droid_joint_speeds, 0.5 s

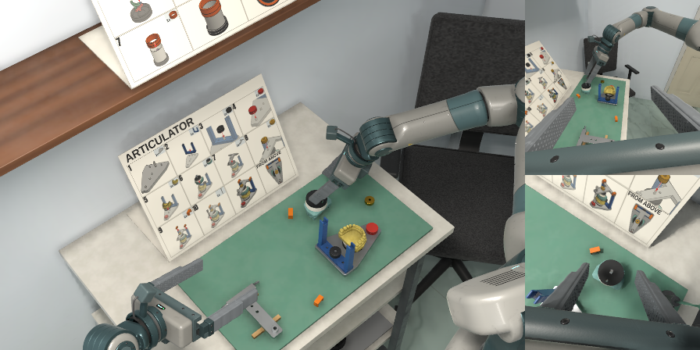R joints 107 71 -116 118 -109 56 42, 608 -395 110, 46 10 -88, 21 -98 0, 78. L joints 55 33 -24 109 -66 81 -17, 537 64 348, -13 -94 -33, -97 5 23, 128. Torso joints 711. Camera 38 586 1522, 39 -51 -77, -81 -59 -2

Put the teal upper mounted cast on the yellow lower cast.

[-0.15, -0.07, -0.05, -0.08, -0.15, -0.15, 0.08, 0.39, 0.00, 0.00, 0.00, 0.00, 0.00, 0.00, 0.00, 0.00, -0.001]
